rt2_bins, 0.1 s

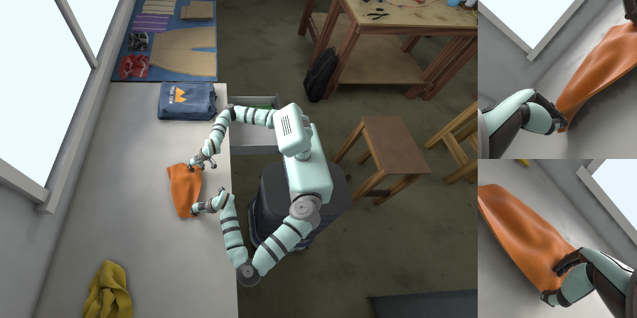R 560 -99 835, -7 1 -100, 100 0 -7, 35, tips 13 16 105, 18 64 106, 4 63 106. L 560 133 835, 21 0 -98, -98 -1 -21, 0, tips 10 -38 103, 17 -34 102, 2 -41 107. Base. Camera 456 526 1932, -9 -53 -85, -100 7 6

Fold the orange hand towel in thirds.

0 128 128 131 128 128 128 147 128 128 128 128 128 128 127 127 128 128 128 128 128 128 128 254 128 128 128 128 128 128 128 128 128 128 128 128
